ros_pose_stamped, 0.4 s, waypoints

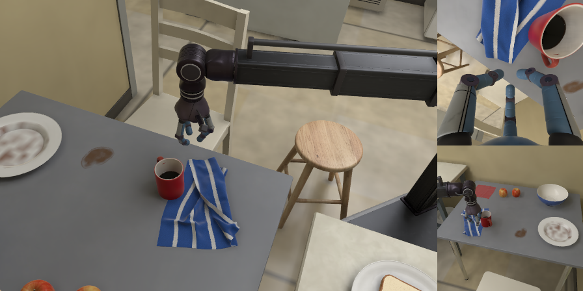R 821 -383 124, 0 0 -100, 84 -54 0, 27, tips 0 -21 146, 19 11 146, -18 11 146. Camera 1090 312 897, -31 -60 -73, -91 41 5
pose: {position: {x: 0.8207, y: -0.3827, z: 0.1243}, orientation: {x: 0.879, y: 0.477, z: 0.002, w: 0.001}}
gripper: {position: 0.0268}
thumb: {thumb_x: 0.0000, thumb_y: -0.0212, thumb_z: 0.1464}
index: {index_x: 0.0188, index_y: 0.0106, index_z: 0.1462}
middle: {middle_x: -0.0183, middle_y: 0.0110, middle_z: 0.1462}

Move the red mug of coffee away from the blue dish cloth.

pose: {position: {x: 0.8431, y: -0.3663, z: 0.1244}, orientation: {x: 0.904, y: 0.427, z: 0.002, w: 0.001}}
gripper: {position: 0.0515}
thumb: {thumb_x: 0.0000, thumb_y: -0.0358, thumb_z: 0.1464}
index: {index_x: 0.0312, index_y: 0.0178, index_z: 0.1462}
middle: {middle_x: -0.0308, middle_y: 0.0182, middle_z: 0.1462}
